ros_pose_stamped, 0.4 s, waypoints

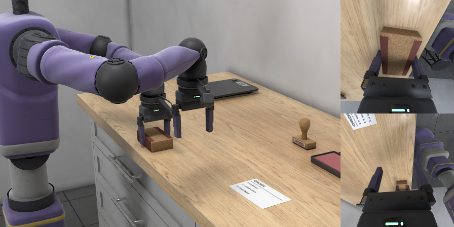R 341 -291 120, -1 0 -100, -100 0 1, 68. L 339 -50 21, 0 0 -100, -100 -1 0, 61. Camera -178 -1386 559, 37 87 -31, 92 -40 -4
right_pose: {position: {x: 0.3405, y: -0.2912, z: 0.1198}, orientation: {x: 0.708, y: -0.707, z: -0.002, w: 0.002}}
right_gripper: {position: 0.0680}
left_pose: {position: {x: 0.3386, y: -0.0499, z: 0.0205}, orientation: {x: 0.710, y: -0.704, z: -0.002, w: 0.001}}
left_gripper: {position: 0.0611}

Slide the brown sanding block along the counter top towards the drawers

right_pose: {position: {x: 0.3405, y: -0.2908, z: 0.1200}, orientation: {x: 0.708, y: -0.707, z: -0.001, w: 0.002}}
left_pose: {position: {x: 0.3388, y: 0.0462, z: 0.0203}, orientation: {x: 0.711, y: -0.704, z: -0.001, w: 0.001}}
left_gripper: {position: 0.0500}
